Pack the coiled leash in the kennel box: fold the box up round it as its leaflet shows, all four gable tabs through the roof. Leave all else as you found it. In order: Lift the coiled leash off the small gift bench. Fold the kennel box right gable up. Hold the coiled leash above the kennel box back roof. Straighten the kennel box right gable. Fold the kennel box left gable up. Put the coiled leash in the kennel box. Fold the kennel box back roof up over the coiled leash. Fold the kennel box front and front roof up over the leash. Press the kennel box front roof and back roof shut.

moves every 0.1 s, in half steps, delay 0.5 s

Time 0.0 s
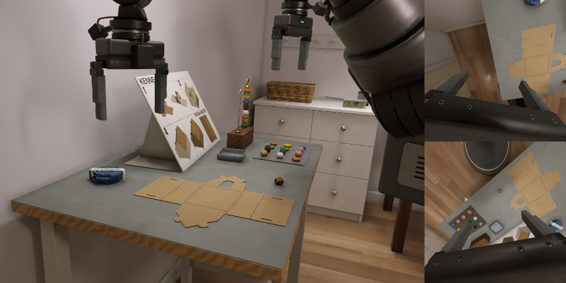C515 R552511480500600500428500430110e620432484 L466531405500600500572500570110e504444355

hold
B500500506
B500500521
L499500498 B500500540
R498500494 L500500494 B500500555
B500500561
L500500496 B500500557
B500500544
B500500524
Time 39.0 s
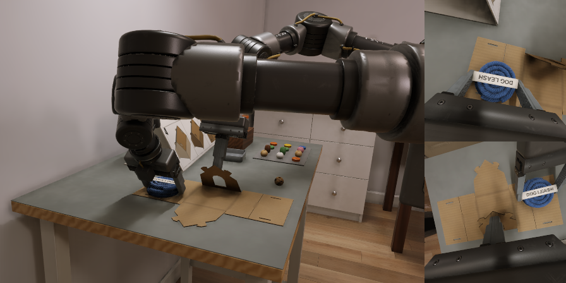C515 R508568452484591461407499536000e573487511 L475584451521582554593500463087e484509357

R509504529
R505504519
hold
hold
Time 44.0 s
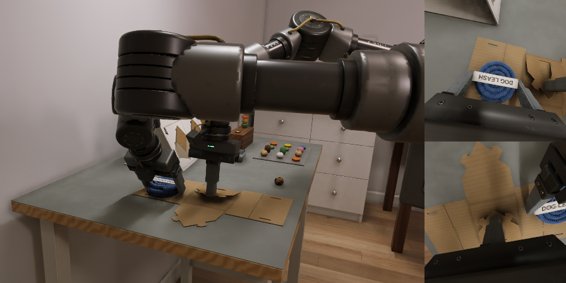C515 R504583441498600494407500536000e558491472 L475584451521582554593500463087e484510357

R500502500494500502500
R501492502491500504500
R503476507483500507500
R503462514480500508500
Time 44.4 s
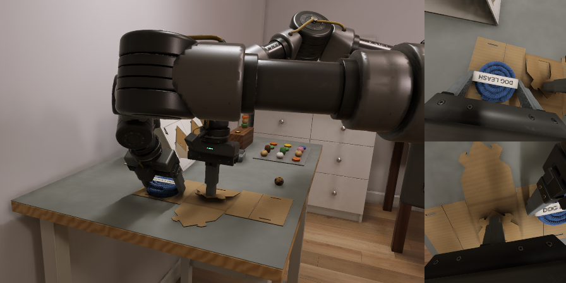C515 R504583441498600496407500536000e558491471 L475584451521582554593500463087e484510357

R504454522476500510500
R508454525471500509500
R510454531469500510500
R515458537469500510500
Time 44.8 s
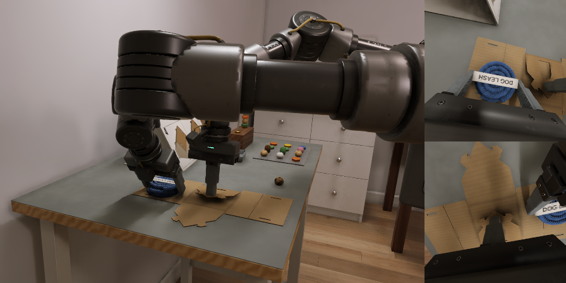C515 R504583441497600492407500536000e558490474 L475584451521582554593500463087e484510357

R517466543470500512500
R516474545470500512500
R514482546473500508500
R514488546477500507500
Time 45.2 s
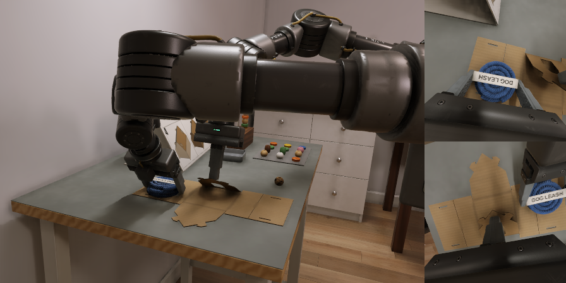C515 R505574445490596475407500536000e563487490 L475584451521582554593500463087e484510357

R514496542
R514500540494500502500e528500532
R511500532
R508502525
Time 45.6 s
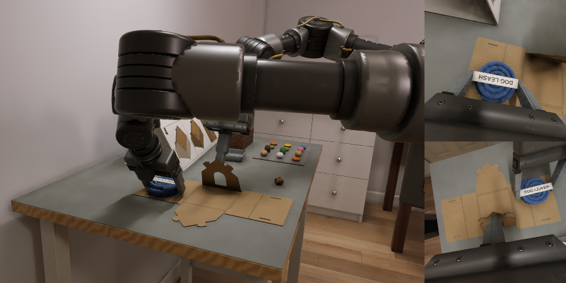C515 R509567455482587455407499537000e576489515 L475584451521582554593500463087e484510357

R504504516
hold
hold
hold
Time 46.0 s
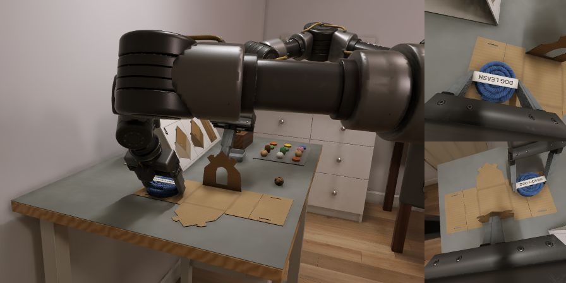C515 R512566462480584450407499536000e581491522 L475584451521582554593500463087e484510357

R499500498
hold
hold
hold
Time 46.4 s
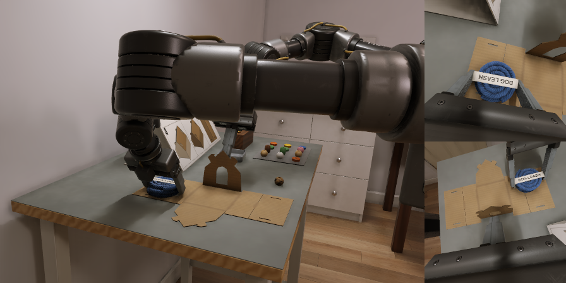C515 R513566464480584450407499536000e583490524 L475584451521582554593500463087e484510357

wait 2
R501492502506500498500
R503480501513500495500
R506472498519500493500
R507470495520500492500
R509474494520500492500
R510478494522500489500
R511488489523500489500
R506494483526500490500
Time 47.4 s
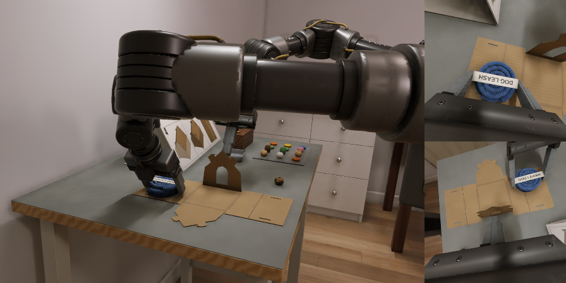C515 R513564464481586453407499536000e583487523 L475584451521582554593500463087e484510357

R502500471526500490500
R497502460526500490500
R496502457524500490500
R494502462524500490500
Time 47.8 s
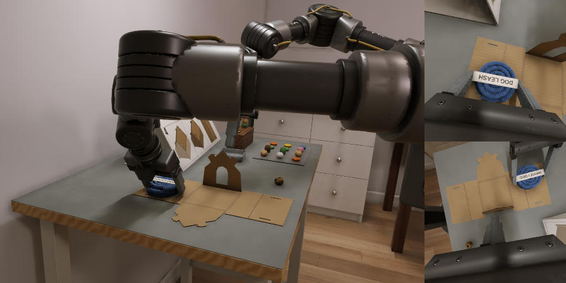C515 R515559463487594467407500536000e579476512 L475584451521582554593500463087e484510357

R496506474520500492500
R498516484517500493500
R500534494513500495500
R502546499509500496500
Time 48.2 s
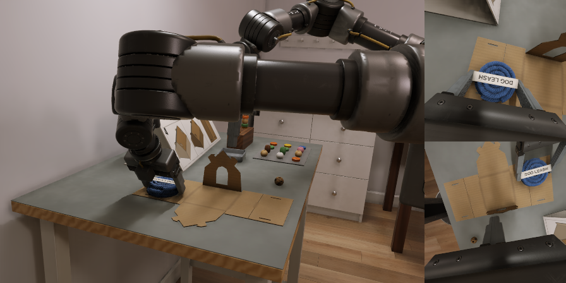C515 R516558458493598482407500537000e574472501 L475584451521582554593500463087e484510357

R502538506
R501518508
R502506510
R502502510
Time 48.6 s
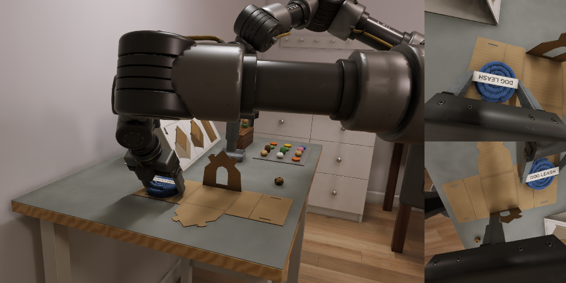C515 R515560452498600496407500537000e568470486 L475584451521582554593500463087e484510357

R501502508
R500502506
hold
hold
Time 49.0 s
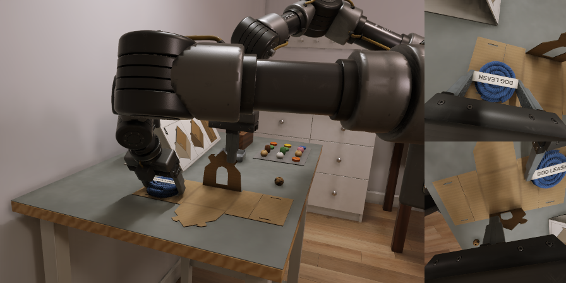C515 R516566452500600500407500537000e566474483 L475584451521582554593500463087e484510357

hold
hold
hold
hold
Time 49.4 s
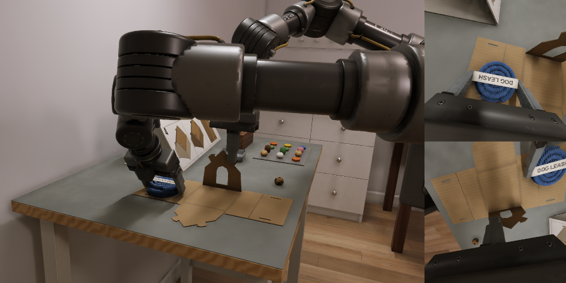C515 R516566454500600500407500537000e566474485 L475584451521582554593500463087e484510357

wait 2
R501500487
R507502474501500502500
R520506464499498509500
R535510465495498515500
R543518468493500520500
R542524470493500520500
R531528475491500521500
R519530484488500520500
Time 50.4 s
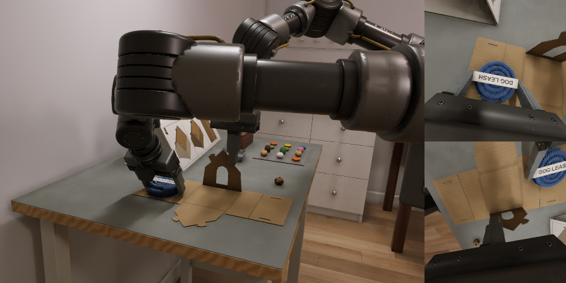C515 R517567452500600500407499537000e566474484 L475584451521582554593500463087e484510357

R510532492484500519500
R509534494483500517500
R505534496484500515500
R502534495484498515500e506538538
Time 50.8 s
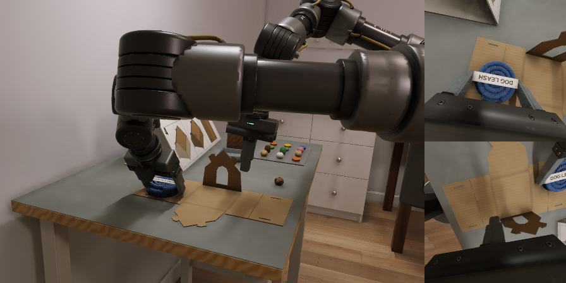C515 R524570445487599497407489536000e568474491 L475584451521582554593500463087e484510357

R499534496486498514500
R497530499488500513500
R497520499
hold
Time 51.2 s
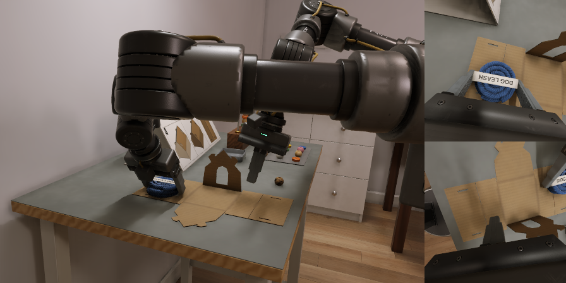C515 R528576442473595487410480538000e570482501 L475584451521582554593500463087e484510357

hold
hold
hold
R504500500495498498515
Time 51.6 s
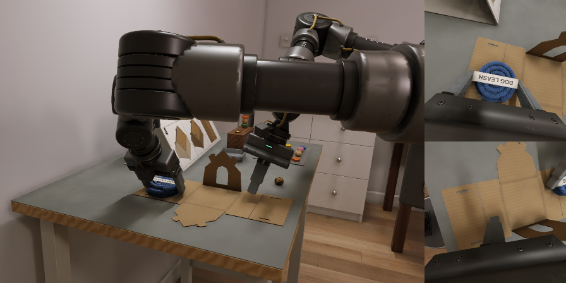C515 R528582442465591480411475539000e570488506 L475584451521582554593500463087e484510357

R511500500489496494534
R517500500486496491500
R516500498485496489540
R518500497485496489540
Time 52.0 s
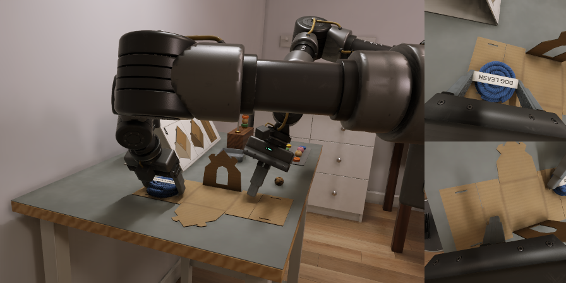C515 R527583442464591479412474539000e571489507 L475584451521582554593500463087e484510357

R517498495482496488540
R518498497482494488535
R517498495482494488535
R516498496486496491500
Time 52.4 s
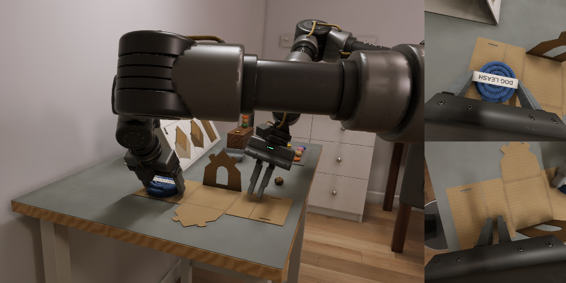C515 R530583441468591472410481539019e573491511 L475584451521582554593500463087e484510357

R514500497488498492500
R511506496491498495500
R507514497
R504516499
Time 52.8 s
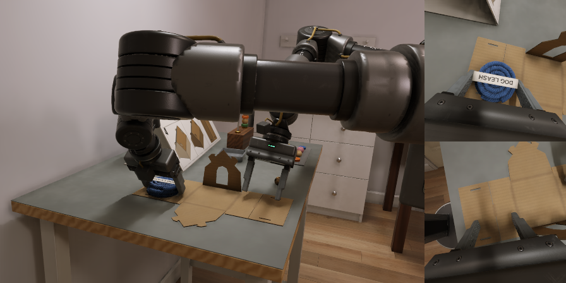C515 R534582441477589460408492538077e576494517 L475584451521582554593500463087e484510357

R502514499
R497510499
R498510501
R498508501
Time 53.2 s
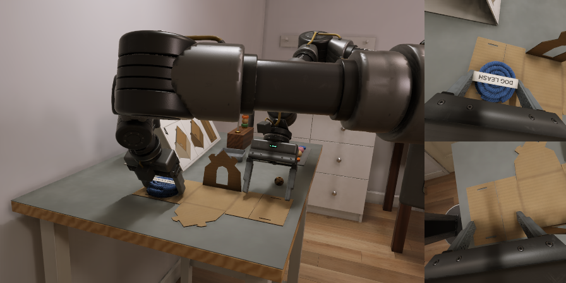C515 R536583440481587454407499536090e578497521 L475584451521582554593500463087e484510357

R498510501
R498510501502500499500
hold
hold
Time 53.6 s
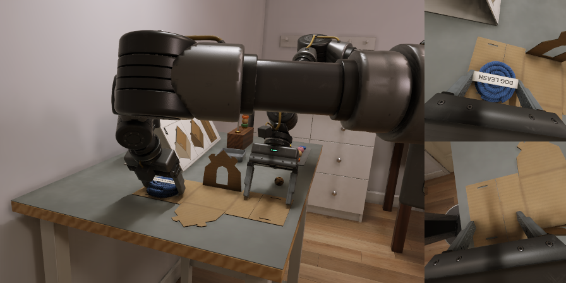C515 R537585439482587453407500536090e578499521 L475584451521582554593500463087e484510357

L499508498498500501518
L499506498
hold
hold
hold
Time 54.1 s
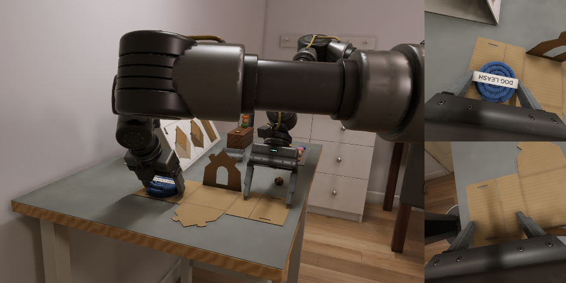C515 R537585439482587453407500536090e578500521 L475584451521582554593500463087e484510357

hold
hold
hold
hold
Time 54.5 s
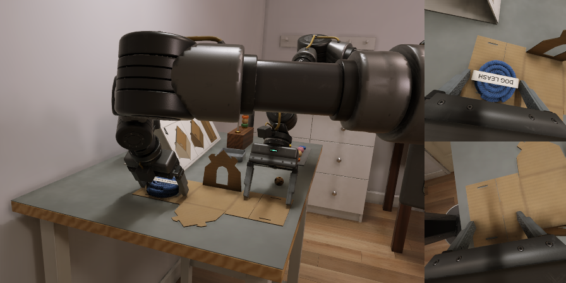C515 R537585439482587453407500536090e578500521 L475584451521582553593500463105e484510357

hold
L497502499
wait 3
L493486492
L487470484
L485458474
L489458468500500500495
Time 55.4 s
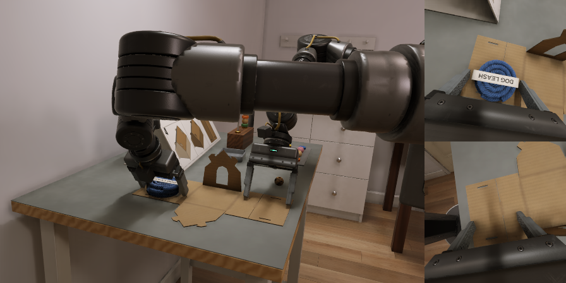C515 R537585439482587453407500536090e578499521 L475584450521582553593500463105e484510357

L490466463496500501500
L491474461492500501494
L494486451484500504494
L499492442479500506500
L506498433476500510494e506460483
